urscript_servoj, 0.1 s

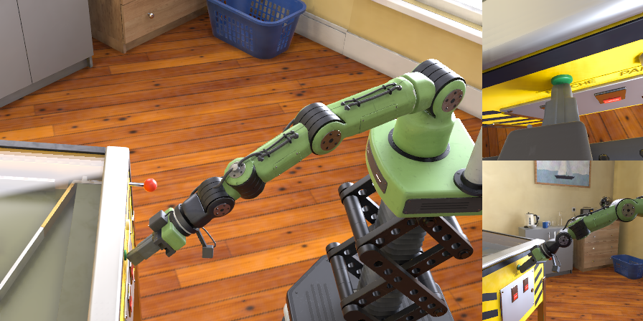R joints -24 86 0 37 10 6 25, 708 248 841, 77 15 -62, 0 -97 -24, 0. Torso joints 230. Camera 628 1159 1875, -11 -76 -64, -99 10 6
servoj([-0.4150, 1.5041, -0.0021, 0.6468, 0.1718, 0.0966, 0.4312])
rq_move(255)
set_torso([0.230])

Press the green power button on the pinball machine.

servoj([-0.4118, 1.5250, -0.0057, 0.6011, 0.1684, 0.1163, 0.4287])
rq_move(254)
